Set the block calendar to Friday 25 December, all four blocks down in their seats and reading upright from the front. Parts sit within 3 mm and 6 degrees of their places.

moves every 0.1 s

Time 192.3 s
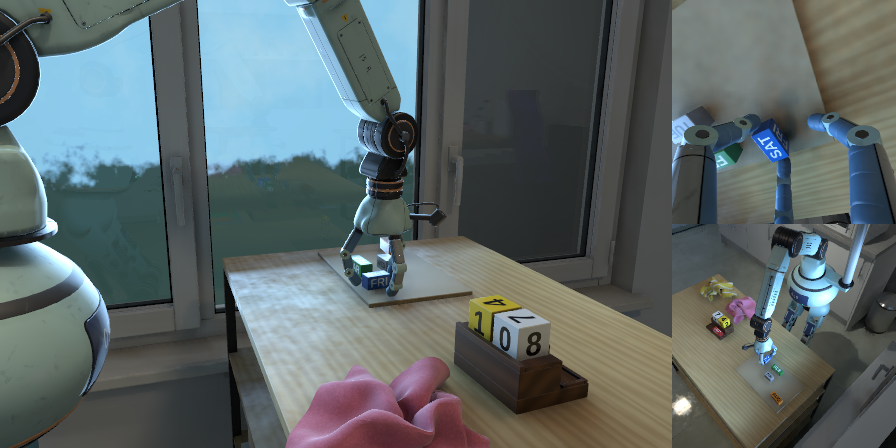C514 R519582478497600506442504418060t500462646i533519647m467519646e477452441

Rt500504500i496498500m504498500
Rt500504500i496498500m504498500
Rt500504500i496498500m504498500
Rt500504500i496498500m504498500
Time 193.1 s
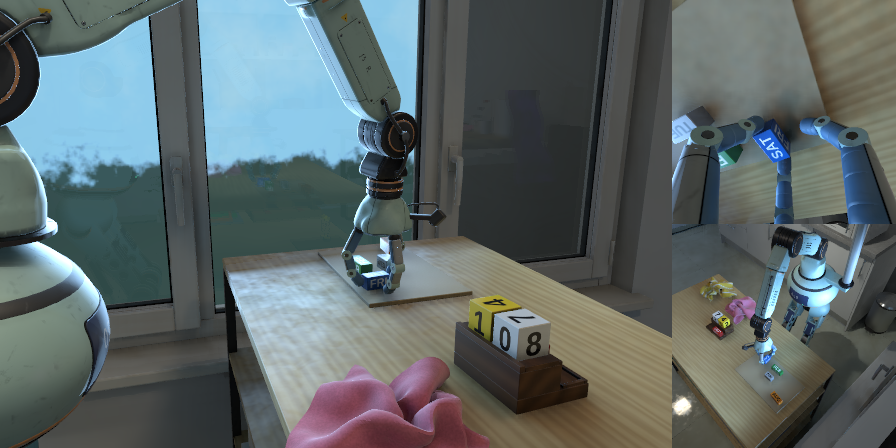C514 R519582478497600506442504418048t500466647i525515646m471517647e477452441

Ri496497500
Ri496497500
Ri496498500
Ri496498500
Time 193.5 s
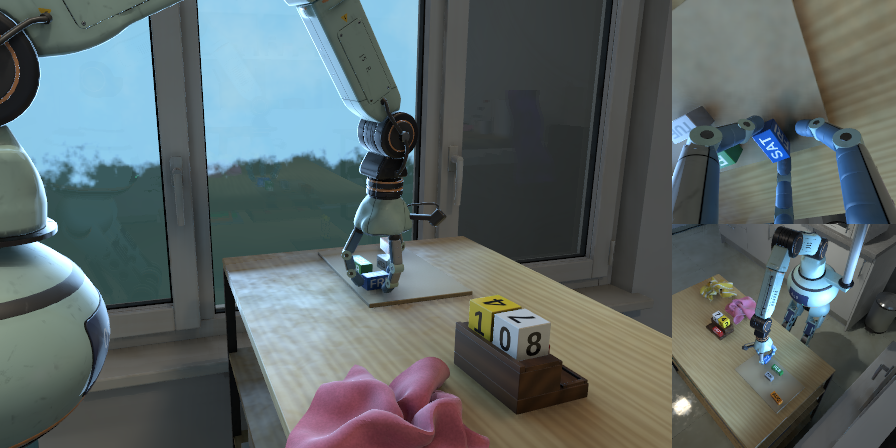C514 R519582478497600506442504418045t500466646i520511647m470517647e477452441

Ri496498500
Ri496498500
Ri496498500
Ri496498500
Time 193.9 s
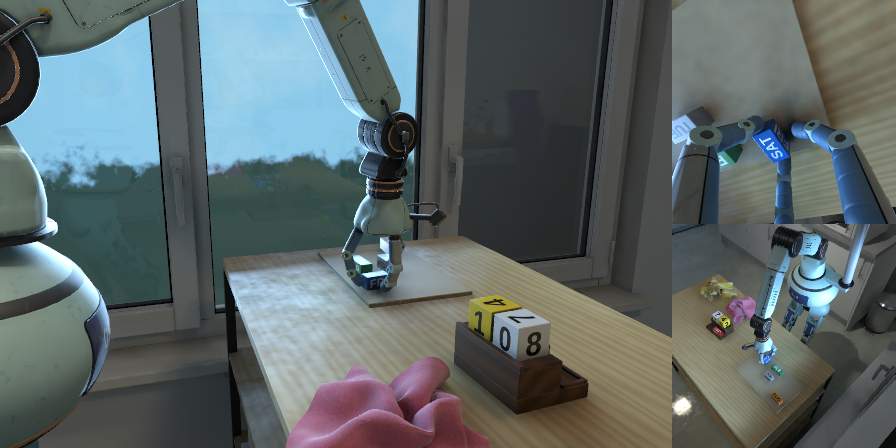C514 R519582478497600506442504418042t500466646i516509647m470517647e477452441

Ri496497500
Ri496497500
Ri496497500
Ri495498500
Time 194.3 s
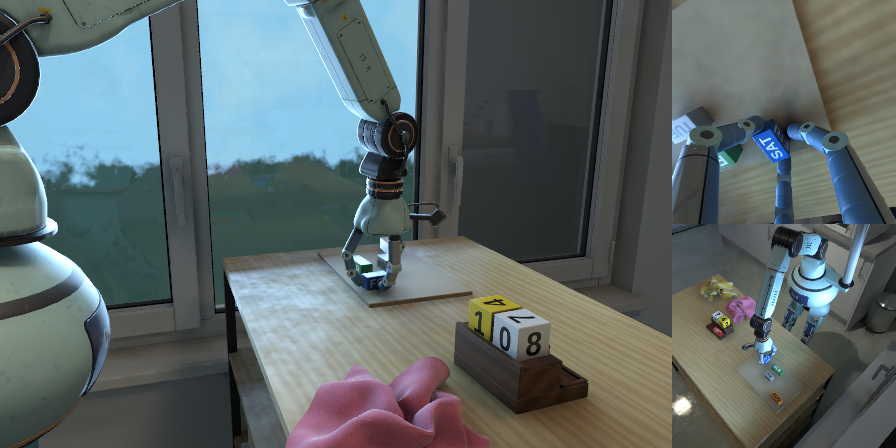C514 R519582478497600506442504418038t500466646i511506647m470517647e477452441

Ri495498500
Ri495498500
Ri495497500
Ri499499499m501499500
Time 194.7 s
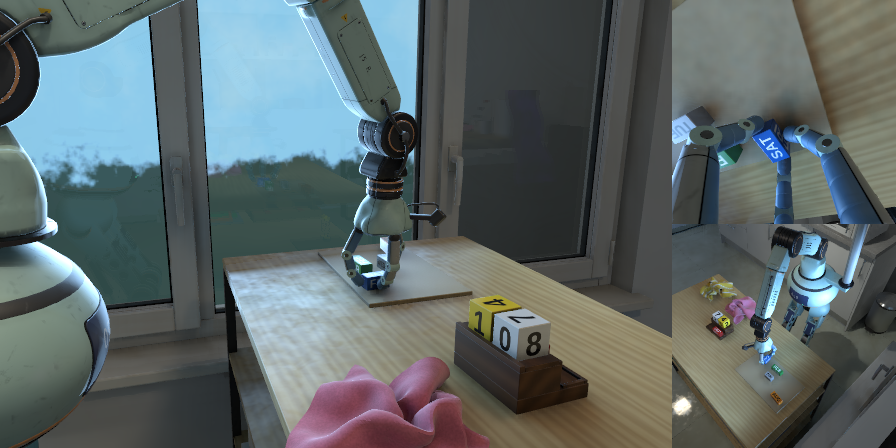C514 R519582478497600506442504418034t500466646i506504647m470517647e477452441

Rt500506499i494496496m508495498
Rt500511497i489493492m514491495
Rt500514496i486492490m518490493
Rm515490494
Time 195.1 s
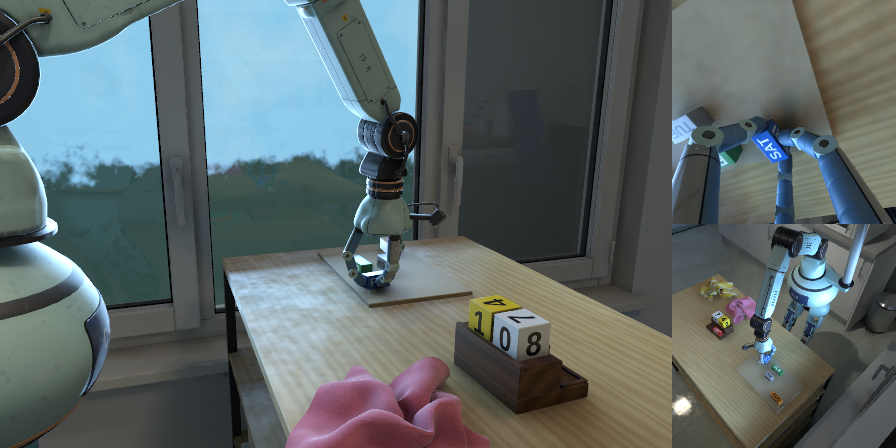C514 R519582478497600506442504418025t500468646i500500643m476517646e477452441

Rt500509497i496498497m509492496
Ri498499499m507490497
hold
Rm507489497
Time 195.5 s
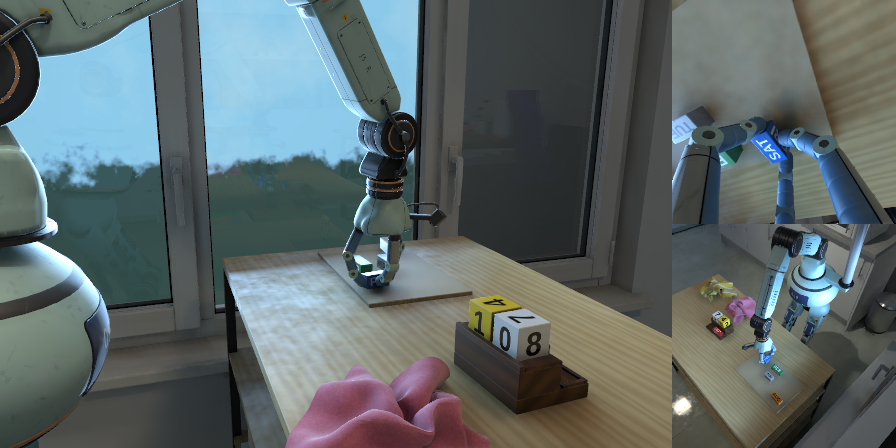C514 R519582478497600506442504418026t500468646i501500643m475517646e477452441

hold
R501497500
R501494500
R502490498500499500500i498499499m507488496
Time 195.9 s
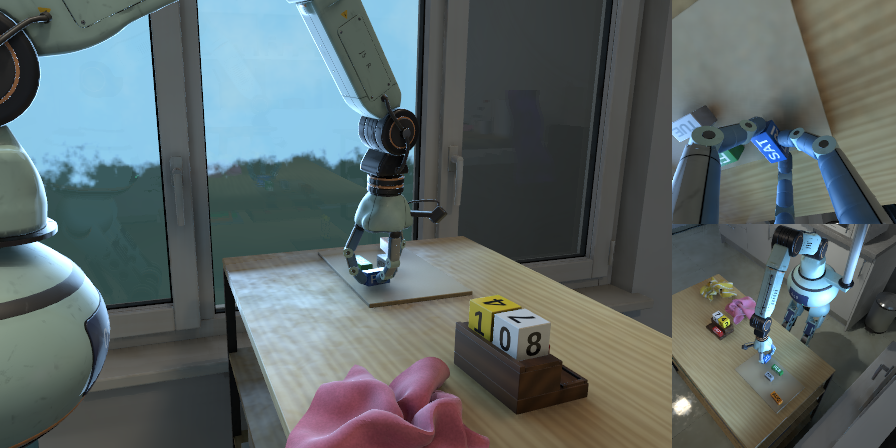C514 R519580478497600506443504418026t500468646i501500643m474517646e477451441

R503487496500497500500
R507485493499494501500
R511484490499491501500
R515485487500489501500
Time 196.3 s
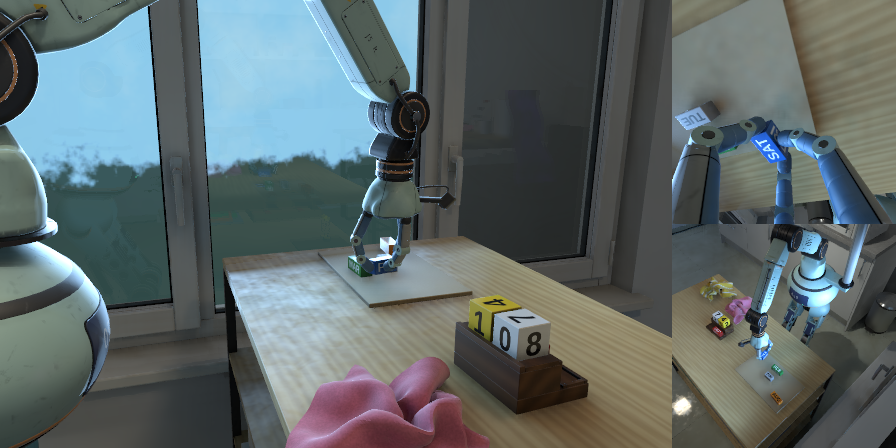C514 R523574474496600505451503413026t500468646i500500643m474516646e476448438

R516487485500487502500t500510497m508488495
R517490484499486502500
R517492484499485501500t500511497m509487495
R517493484499485501500t500512496m510487495
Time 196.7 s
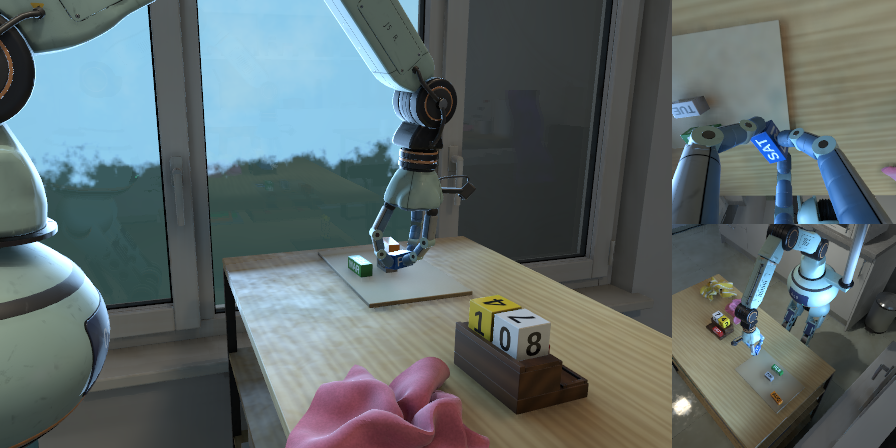C514 R530569467493600503472501404026t500468646i500500643m474516646e479448434

R517494484499486501500t500513496i497498498m511486494
R518495483499486501500t500514495i496498497m513485493
R518496482499485501500i496498498
R517496482499485501500i497498498m513484493
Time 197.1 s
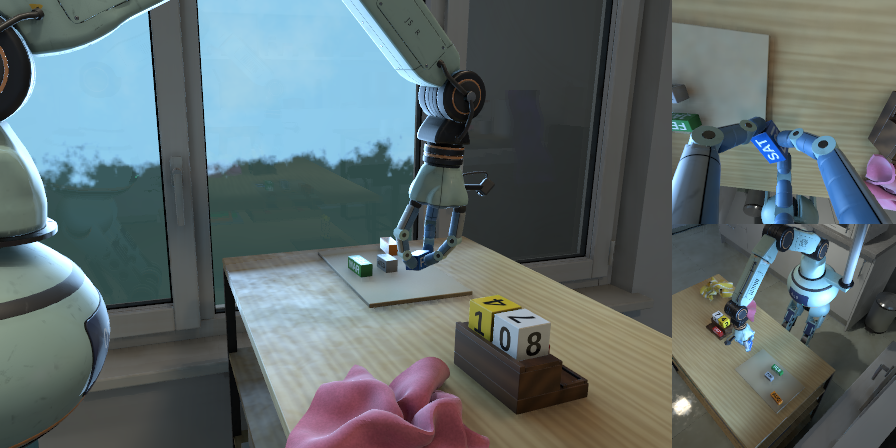C514 R537567459490600500493500400025t500468646i500500643m474516646e482450430

R517496482499486501500t500513496
R518496481499486501500
R518496481499486502500
R518496480499486502500i498499499m512484493
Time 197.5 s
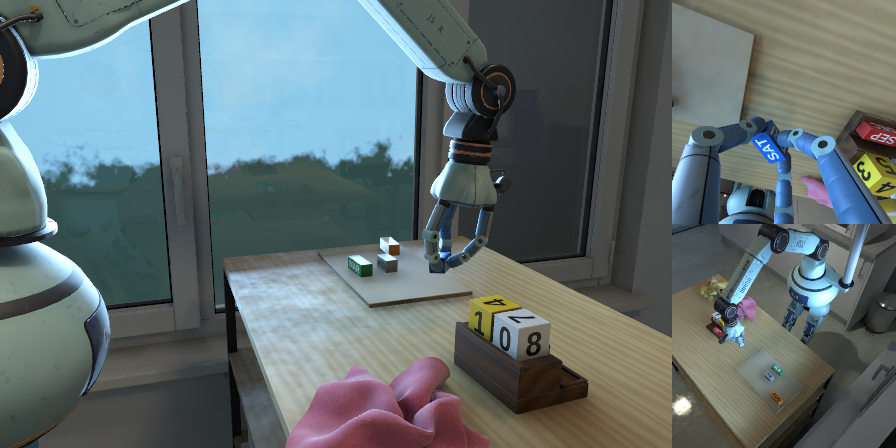C514 R545565451488599497515499401026t500468646i500500643m474515646e486453427

R517497479499486501500
R518497479499486501500
R517497479500487501500
R517497479500488501500i499499499
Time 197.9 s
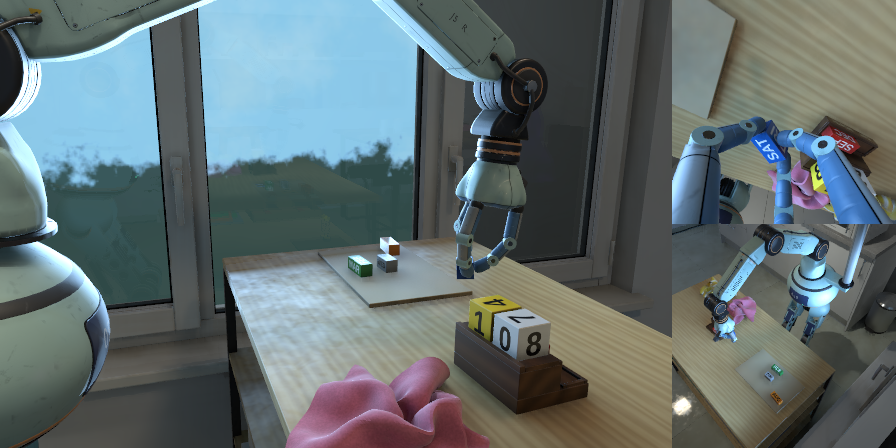C514 R552564441487599494535499406026t500468646i500500643m473515646e489457422

R516497480499488501500
R515498479499488501500
R515498478499488501500i499500500
R516498478499488500500
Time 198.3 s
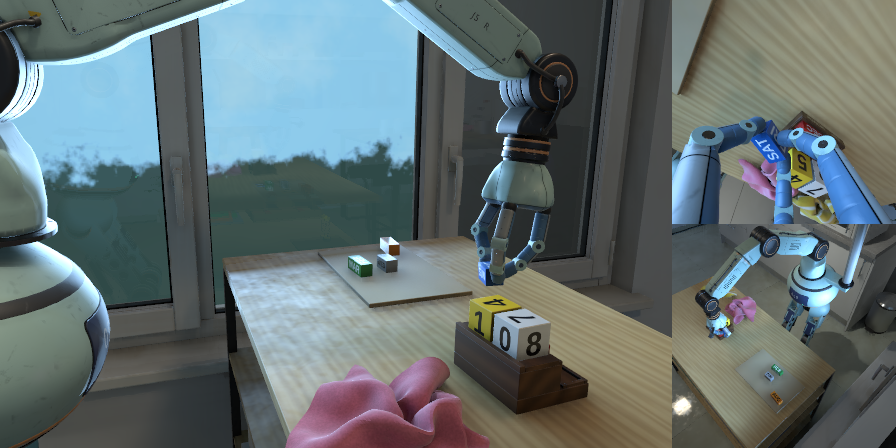C514 R559563432487599490551498414026t500468646i500500643m473515646e492461419

R515500478499488500500
R514500477499489501500
R514499476500490501500
R513500477500491501500t500514495i500499500
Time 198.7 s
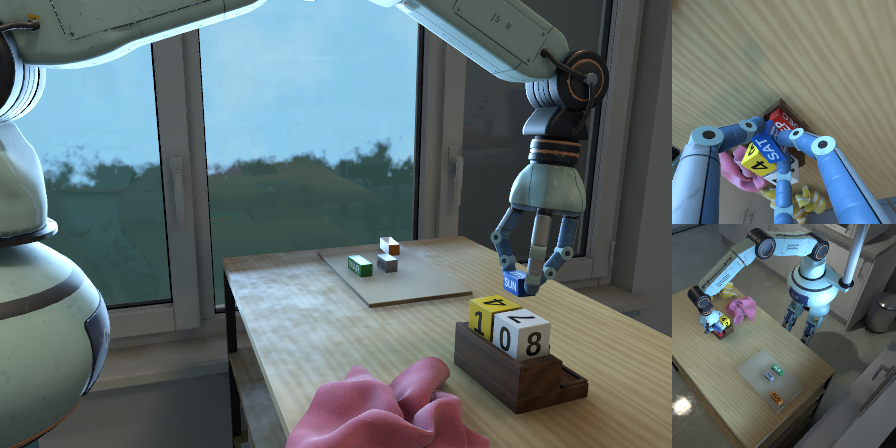C514 R565563422488599488565499424026t500468646i500500643m473515646e495465414

R513501476499491500500
R513501476499492500500
R512502476499494501500
R510503476500495501500
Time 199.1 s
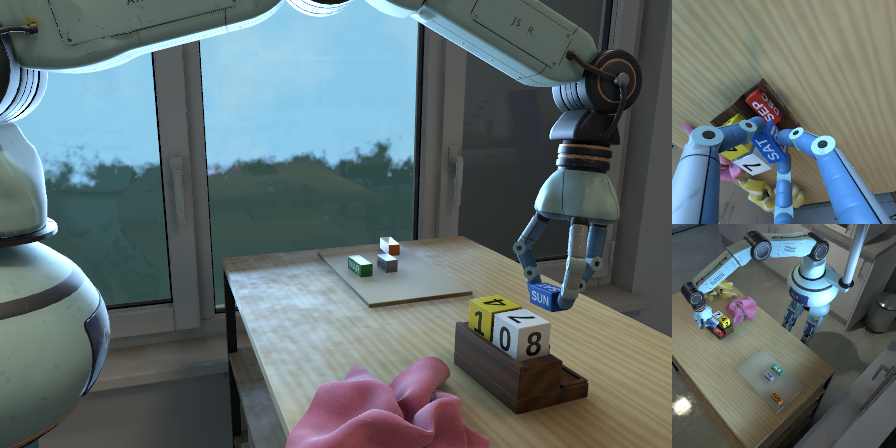C514 R570563411488598486573499431026t500468646i501500644m473515646e497470410

R508505476500496500500
R507508477
R505513478499499500500
R503517483
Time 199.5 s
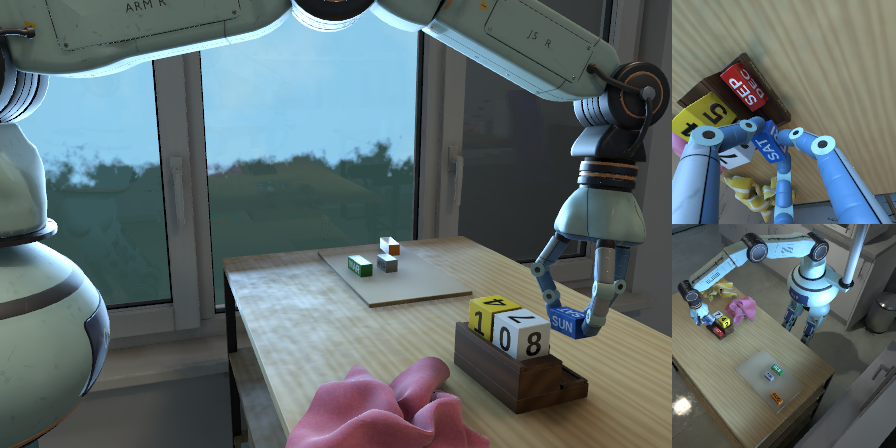C514 R573568401488598485575499434026t500468646i501500644m473515646e499474404

R501519488500499500500
R499518493
R499515496
R499511499
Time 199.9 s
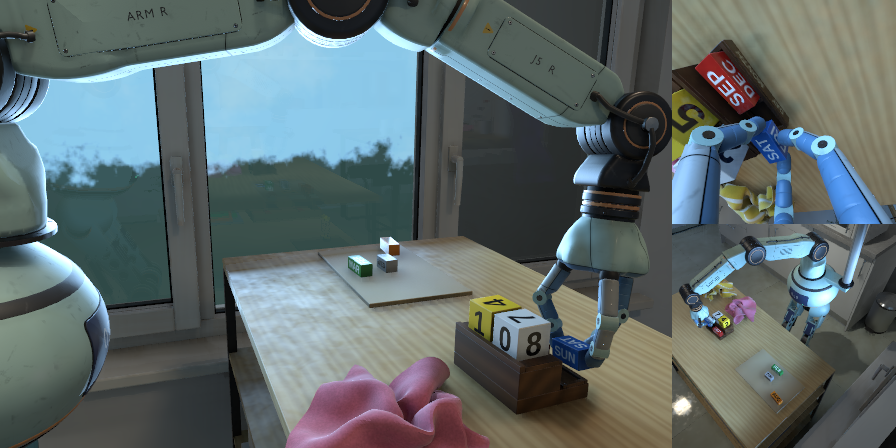C514 R573575398488598485575499434026t500468646i501500644m473515646e501478403

R500508500
R500505500
hold
hold
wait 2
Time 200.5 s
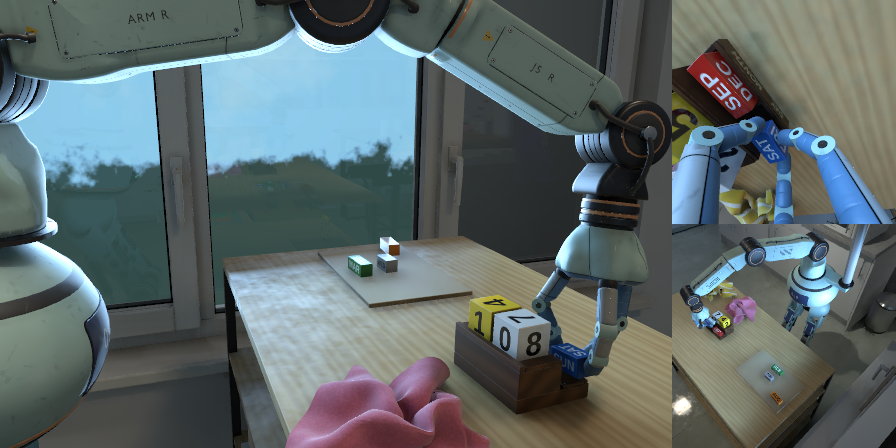C514 R573577398489598485575499434026t500468646i501500644m473515646e501480403

R499500499500499500500
hold
R499501499
R499502499500499500500
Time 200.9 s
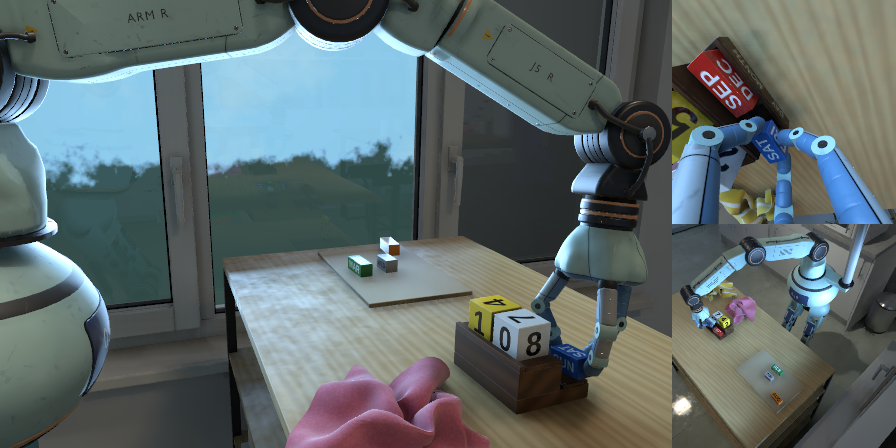C514 R572577398489598485576499435026t500468646i501500644m473515646e501479402

R499503499
R499502499500499500500
R499502499
hold
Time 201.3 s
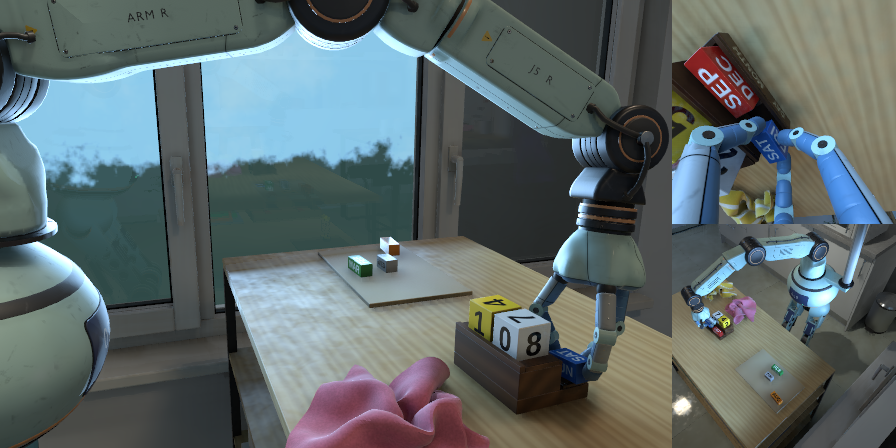C514 R572578398489598485577499436026t500468646i501500644m473515646e501479402

R500502500
hold
hold
hold
hold
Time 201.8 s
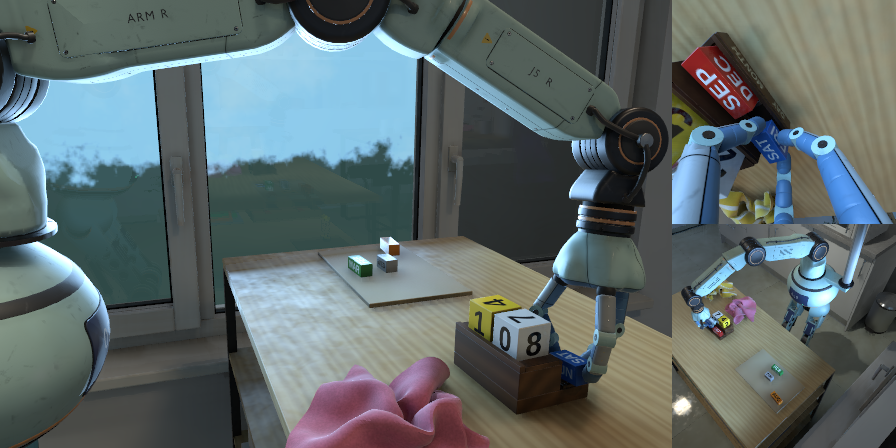C514 R572579398489598485577499436026t500468646i501500644m473515646e501479402

R501500501
hold
R501501500
R500502500
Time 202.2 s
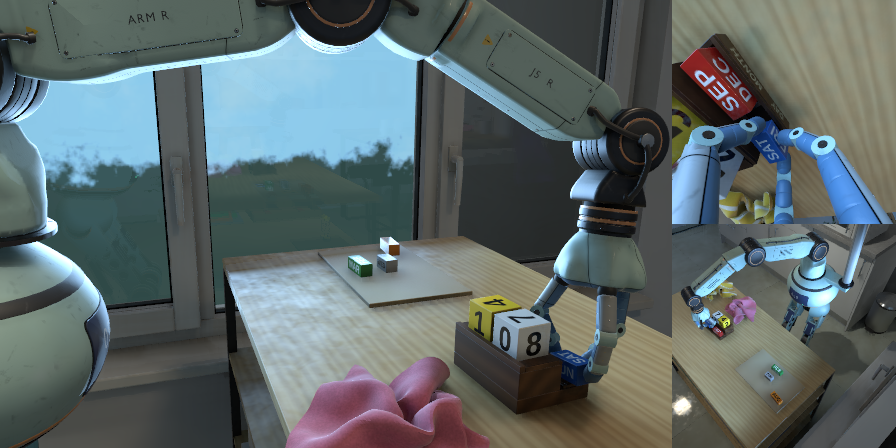C514 R572579398489598485577499436026t500468646i501500644m473515646e501480402

R500502500
R500502500
R500502500
R500502500
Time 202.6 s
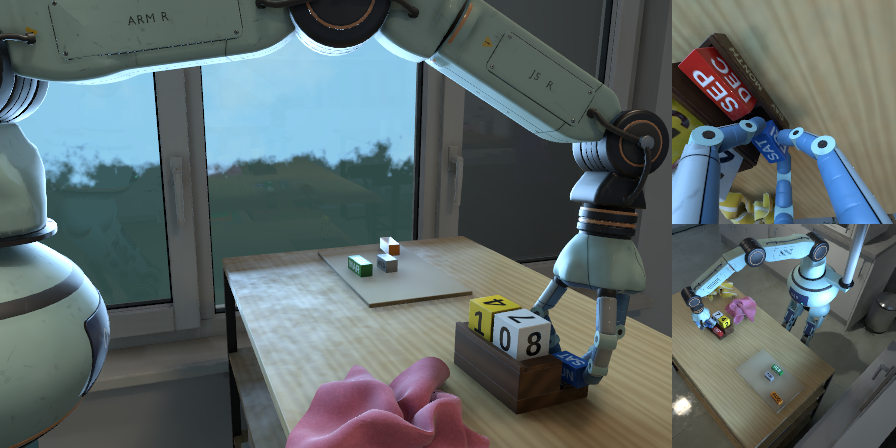C514 R572579398489598485577499436026t500468646i501500644m473515646e501480402

R500503500
hold
hold
R500501500i499501500
R500500500
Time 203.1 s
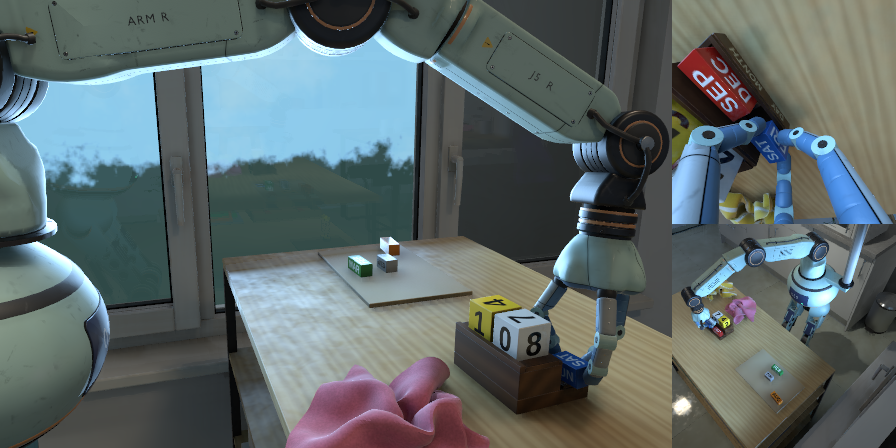C514 R572579398489598485577499436026t500468646i501500644m473515646e501481402

R500500500
R499500500
hold
hold
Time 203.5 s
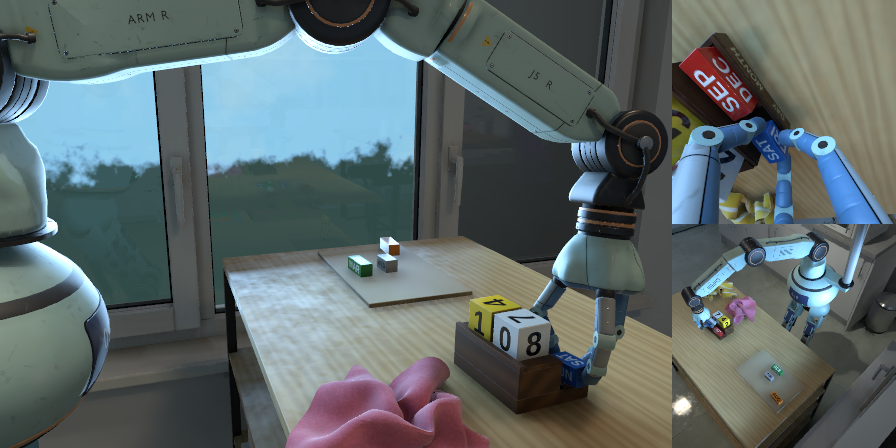C514 R572579398489598485577499436026t500468646i501501644m473515646e501480402

R500501500
hold
R500501500
R500501501
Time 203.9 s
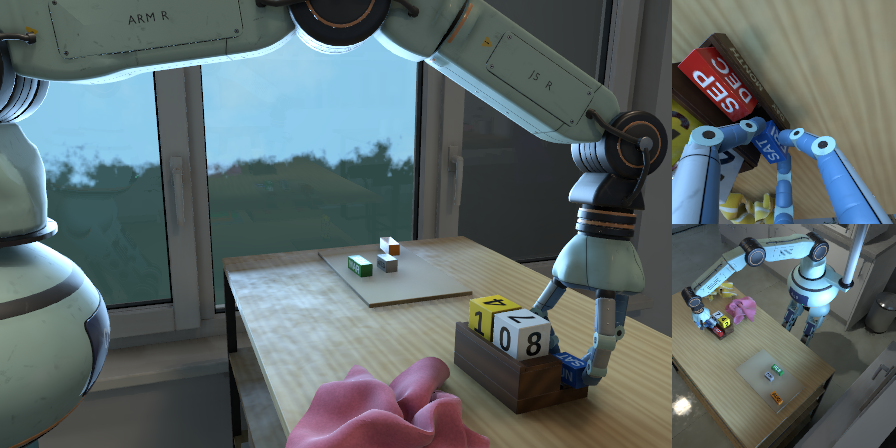C514 R572580398489598485577499436026t500468646i501501644m473516646e501480402

hold
Ri500499499
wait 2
Rt500507498m507492497
Rt500499500i500500501m501500500
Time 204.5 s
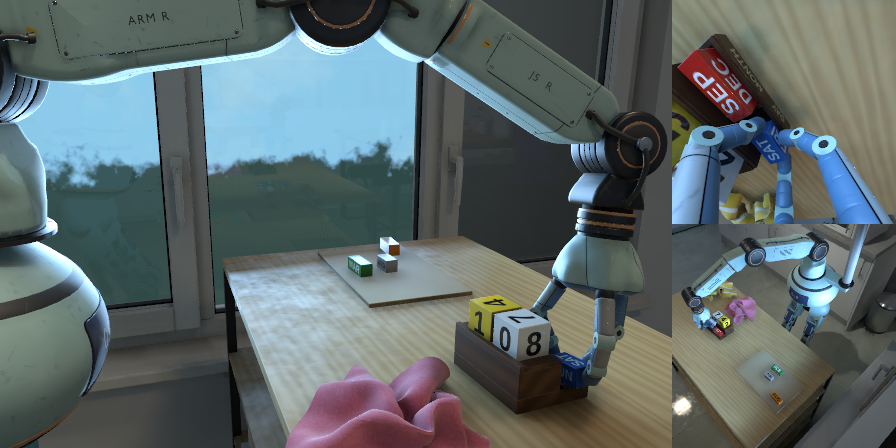C514 R572580398489598485577499436026t500468646i501501643m473516646e501480403

Rt500498500i502502501m498501500
Rt500496500i504503501m496501500
Rt500490500i515509501m490504500
Rt500487500i526515502m489505500
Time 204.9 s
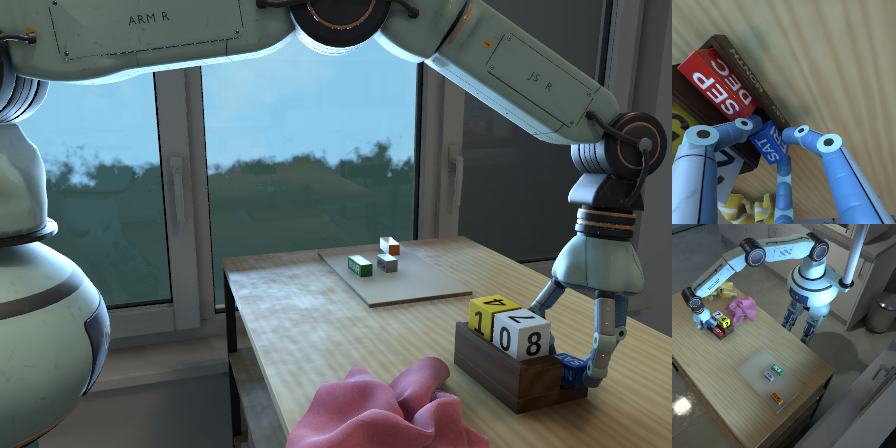C514 R572580398489598485577499436041t500461646i508505645m467519646e501480403

Rt500493501i526515502m494503501
Ri519511502m501499501
Ri510505500m504498500
Ri505502500m504498500
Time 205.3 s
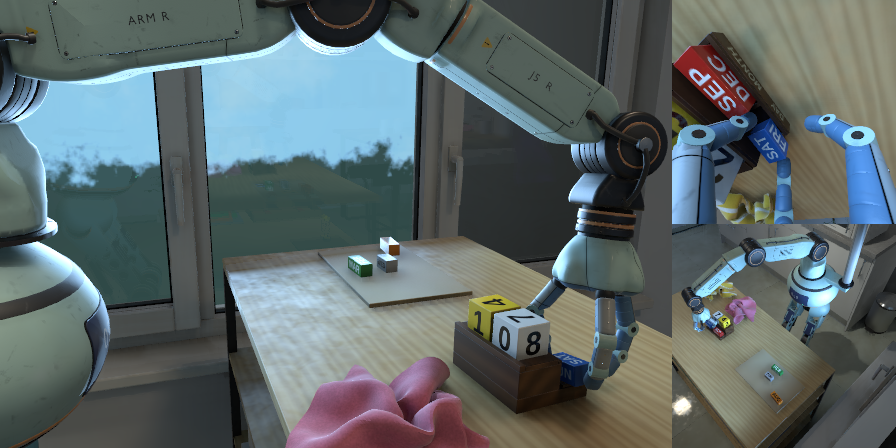C514 R572580398489598485577499436062t500457647i531518647m466520647e501480403

hold
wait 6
R500501499
R501501498
hold
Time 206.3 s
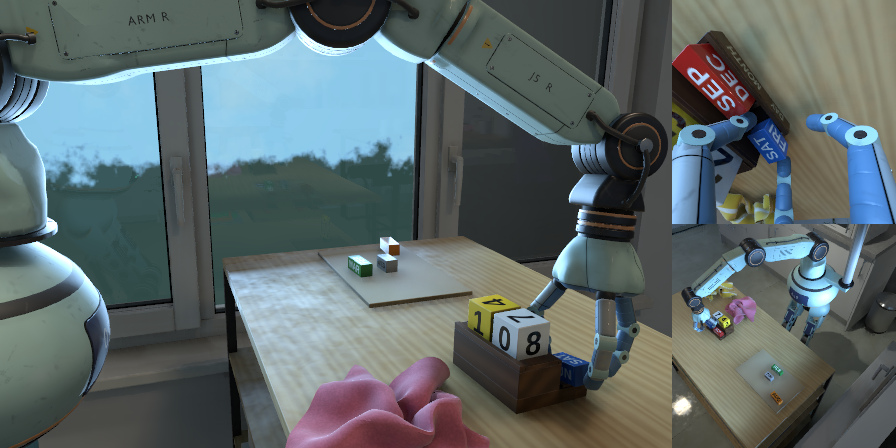C514 R572580398489598485577499436062t500457647i532518646m467519647e501481402

R500500499501500500500t500503500
R500499499502500500500t500506500
R501498498503501501500
R501498499505501501500
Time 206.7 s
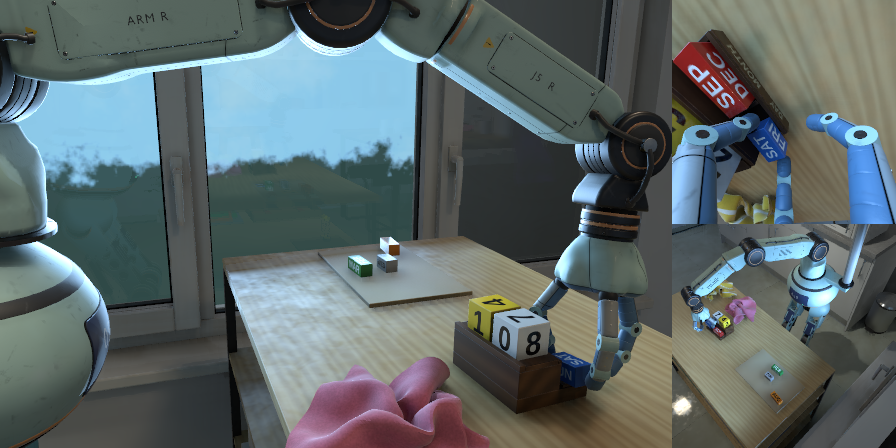C514 R572580397488599488576501436059t500461647i532518646m467519647e501481401

R501499499506502501500
R501498499506504501500
R502499500506506501500
R502499500504507500500
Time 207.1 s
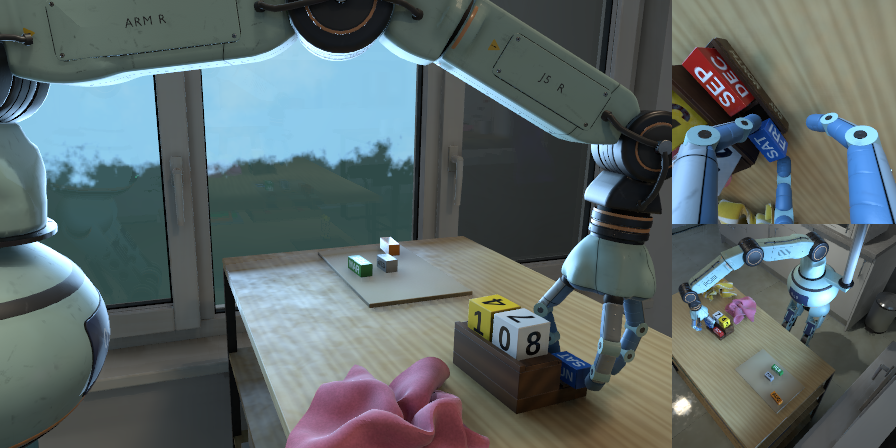C514 R573579397487599497573508432059t500462647i532518646m467519647e502482398

R502500499503507499500
R502501499502508499500
R502501499501508499500
R503501500501508499500
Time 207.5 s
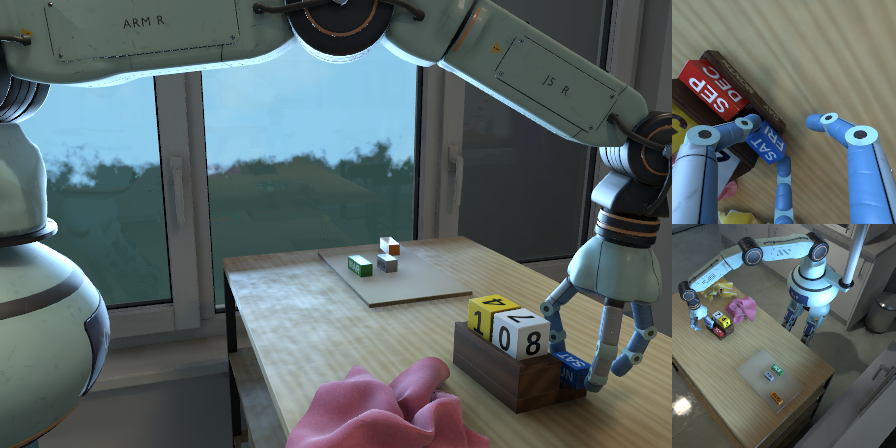C514 R574579397488599502564509424059t500462647i532518646m467519647e502483396

R503501500501509499500
R502501500501509499500
R502501500500508499500
R502500499500507499500
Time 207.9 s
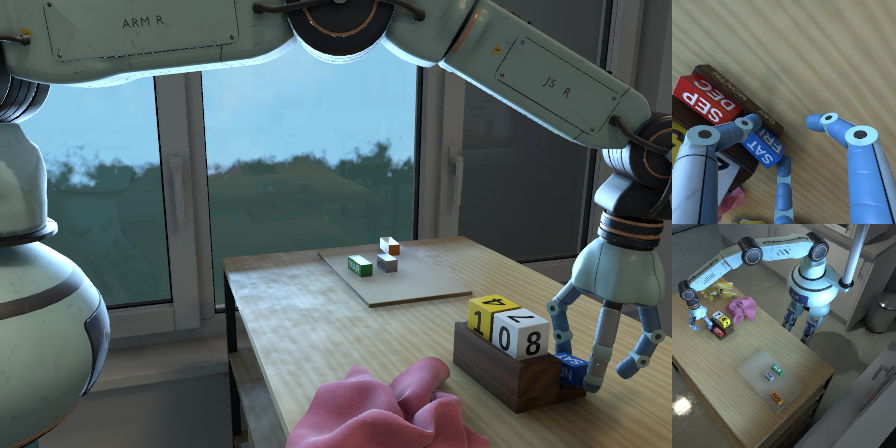C514 R575580397490599504554509416059t500462647i532518646m467519647e502483396

R502501499500507499500
R501501500500506500500
R501501500499505500500
R501500500499504499500
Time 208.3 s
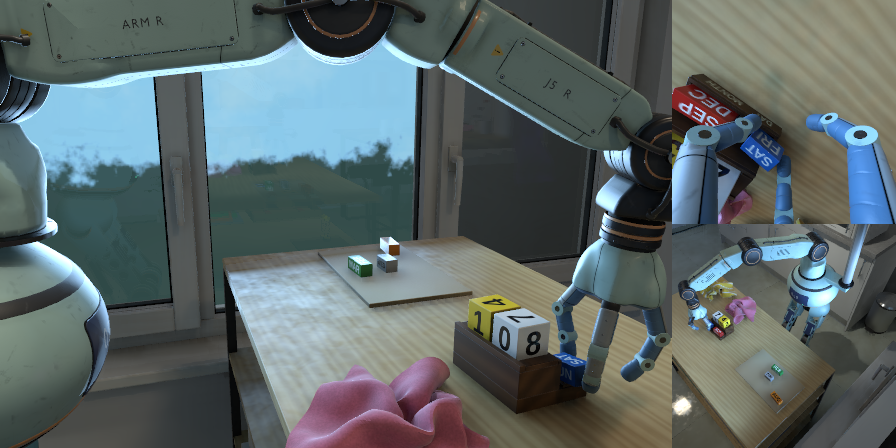C514 R576580397491599504546508412059t500462647i532518646m467519647e502483396

R500500500500503499500
hold
hold
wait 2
R499500501
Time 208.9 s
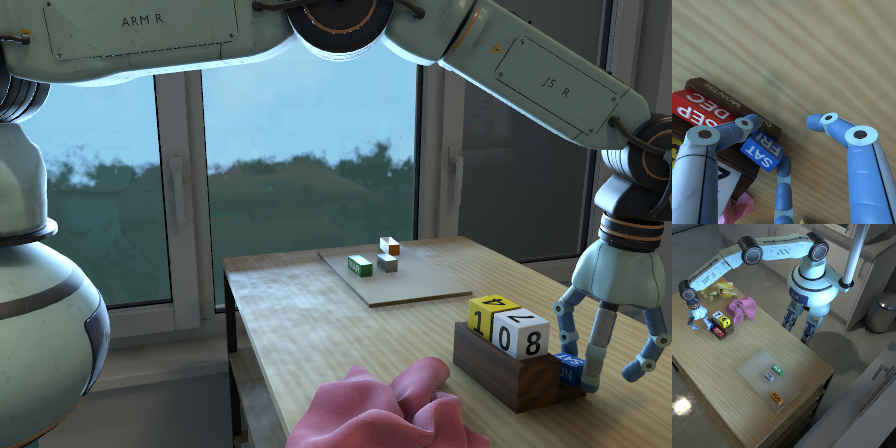C514 R576580397492600505544508411059t500462647i532518646m467519647e502482395

R499500502
R500500502
R500500503
R499500504
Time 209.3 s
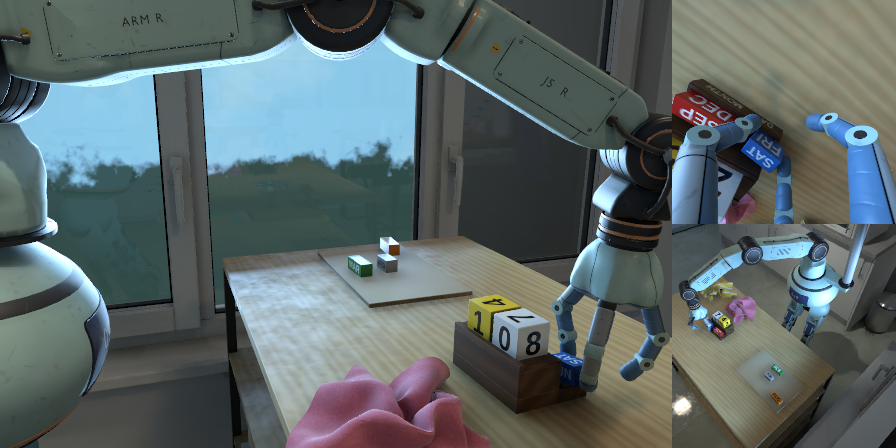C514 R575580398492600505544508411059t500462647i532518646m467519647e501482396

R499500504
R499500503
R499500503
R499500504
